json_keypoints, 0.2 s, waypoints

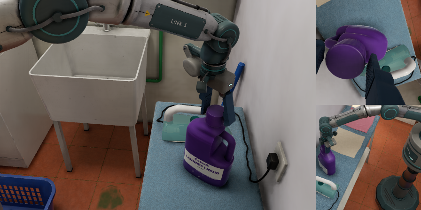R 761 -201 268, 1 0 -100, -6 100 0, 72. Camera 257 -583 808, 48 59 -65, 77 -63 0
{"arm": {"points": [760.1, -201.1, 387.7, 764.0, -247.3, 267.8, 758.4, -155.5, 267.5]}}

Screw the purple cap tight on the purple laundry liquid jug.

{"arm": {"points": [745.3, -205.3, 388.2, 768.8, -245.7, 268.5, 722.9, -166.1, 267.9]}}
